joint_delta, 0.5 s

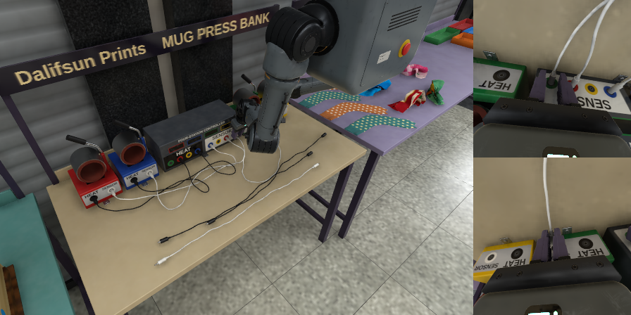R joints 16 18 -51 79 -23 -62 73, 447 -87 850, 30 0 -95, 0 100 0, 11. L joints 6 6 -36 77 10 -61 28, 472 82 852, 36 0 -93, 0 100 0, 25. Torso joints 639. Base. Camera -450 789 1730, 59 -46 -66, -61 -79 0

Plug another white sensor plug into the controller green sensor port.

R501499501498499501499490 L498501499502501500500500 B500500500
